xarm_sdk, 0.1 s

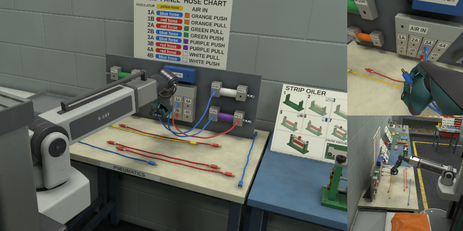R 659 18 111, -29 43 -85, 95 0 -33, 0, tips 15 44 100, 20 52 101, 8 31 67, -8 28 61, -17 30 53. Base. Camera -561 -793 719, 80 46 -38, 51 -86 4
arm.set_servo_cartesian([659.2, 17.7, 110.7, -159.0, -24.2, 81.1])
arm.set_gripper_position(0)
arm.move_thumb(15.4, 43.9, 100.4)
arm.move_index(20.1, 51.8, 101.1)
arm.move_middle(7.5, 31.1, 67.0)
arm.move_ring(-7.7, 27.7, 60.9)
arm.move_little(-17.4, 30.5, 53.4)
base.move(0.0, 0.0, 0.0)

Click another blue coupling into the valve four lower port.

arm.set_servo_cartesian([639.9, 30.2, 83.2, -165.8, -23.7, 89.8])
arm.move_thumb(17.4, 40.9, 101.4)
arm.move_index(22.1, 51.8, 99.1)
arm.move_middle(7.5, 30.9, 65.8)
arm.move_ring(-7.7, 27.0, 58.5)
arm.move_little(-17.1, 30.8, 52.7)
base.move(0.0, 0.1, 0.0)
